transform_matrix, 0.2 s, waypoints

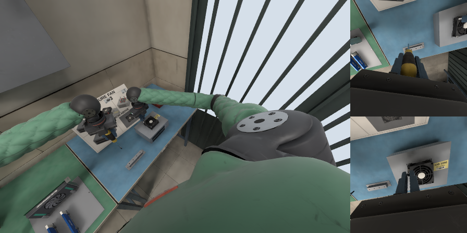R 654 -183 146, 0 0 -100, 28 -96 0, 8. L 557 18 260, 0 -1 -100, -22 -97 1, 29. Base. Head -38 50. Camera 125 -49 772, 50 -40 -77, -62 -79 0
right matrix: 0.960 0.281 0.002 0.654 0.281 -0.960 0.004 -0.183 0.003 -0.003 -1.000 0.146; gripper: 0.008
left matrix: 0.975 -0.223 0.000 0.557 -0.223 -0.975 -0.007 0.018 0.001 0.007 -1.000 0.260; gripper: 0.029
base: 0.000 0.000 0.000
head: -0.664 0.872

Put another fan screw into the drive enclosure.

right matrix: 0.960 0.281 0.002 0.654 0.281 -0.960 0.004 -0.184 0.003 -0.004 -1.000 0.144; gripper: 0.005
left gripper: 0.000
